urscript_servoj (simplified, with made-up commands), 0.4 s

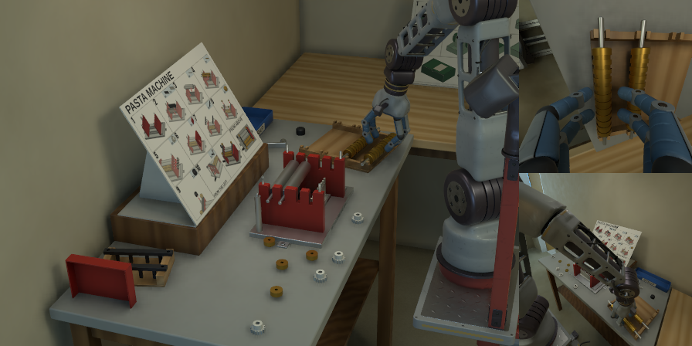R joints 50 2 129 11 39 -45, 606 -294 48, 21 -6 -98, 95 -21 21, 35, tips 19 -26 147, 18 26 146, -18 26 146, -18 -26 147. Torso joints 209. Base. Camera 191 1615 976, 33 -82 -46, -94 -35 -5
servoj([0.8716, 0.0375, 2.2561, 0.1913, 0.6777, -0.7894])
rq_move(183)
set_thumb([0.019, -0.026, 0.147])
set_index([0.018, 0.026, 0.146])
set_middle([-0.018, 0.026, 0.146])
set_ring([-0.018, -0.026, 0.147])
set_torso([0.209])
set_base([0.000, 0.000, 0.0000])

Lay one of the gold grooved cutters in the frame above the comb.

servoj([0.8702, 0.0672, 2.2836, 0.2062, 0.6202, -0.8063])
rq_move(184)
